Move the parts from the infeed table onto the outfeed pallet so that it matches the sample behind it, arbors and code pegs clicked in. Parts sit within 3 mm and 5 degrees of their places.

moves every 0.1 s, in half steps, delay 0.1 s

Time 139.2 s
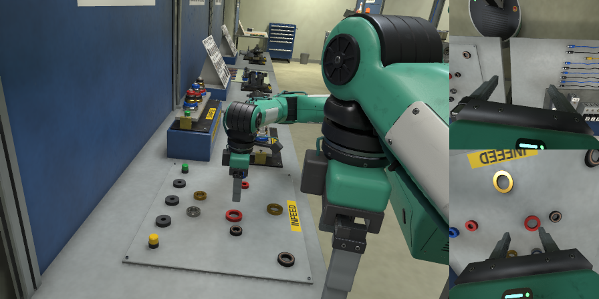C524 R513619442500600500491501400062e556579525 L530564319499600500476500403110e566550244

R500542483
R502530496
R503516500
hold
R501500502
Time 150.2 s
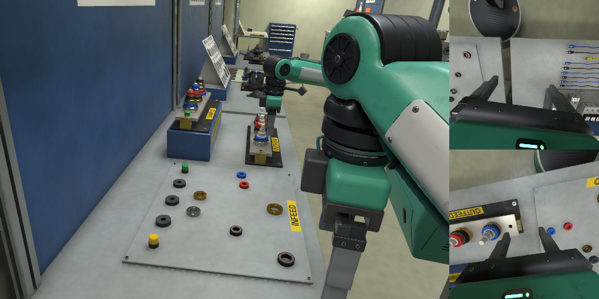C524 R543600518500600500491500400063e626561559 L530563320499600500476500403110e566550244

R500524390
R499524391
R500526390e418518484
R500526390e410516477
R500524393
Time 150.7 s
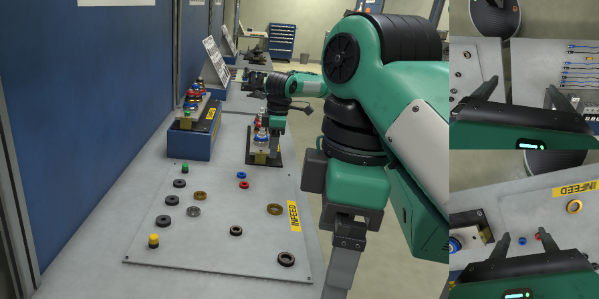C524 R542607488500600500491500400063e606566556 L530563320499600500476500403110e566550244

R500524393
R502526392
R502534396
R499546406
R501556424
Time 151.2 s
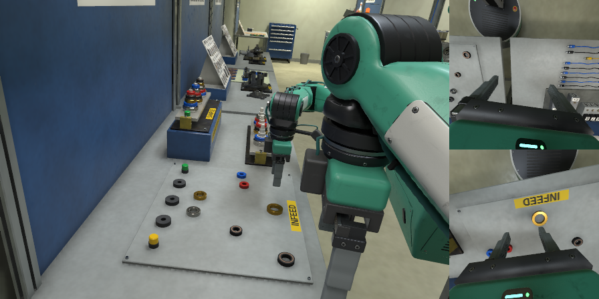C524 R542616459500600501491501400063e579573544 L530563320499600500476500403110e566550244

R503554453
R503546478
R502532493
R503518500e504504502
R501508502
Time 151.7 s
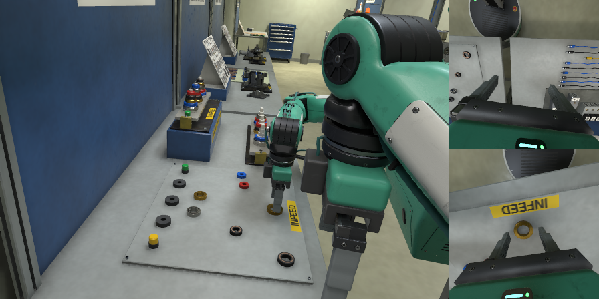C524 R541628449500600500491500400063e570582536 L530563320499600500476500403110e566550244

hold
hold
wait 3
R504498505
hold
hold
